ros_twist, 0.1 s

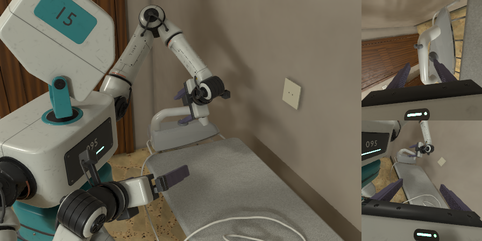R 364 -69 1131, 5 93 -36, 90 11 42, 128. L 187 493 996, -60 48 -64, 45 -46 -77, 80. Camera 684 -701 1669, -34 81 -49, 92 39 0

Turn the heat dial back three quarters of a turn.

right_twist: {linear: {x: 0.000, y: 0.000, z: 0.000}, angular: {x: 0.00, y: 0.00, z: 0.00}}
right_gripper: {position: 0.128}
left_twist: {linear: {x: 0.007, y: -0.007, z: 0.009}, angular: {x: 0.15, y: 0.52, z: 0.35}}
left_gripper: {position: 0.080}
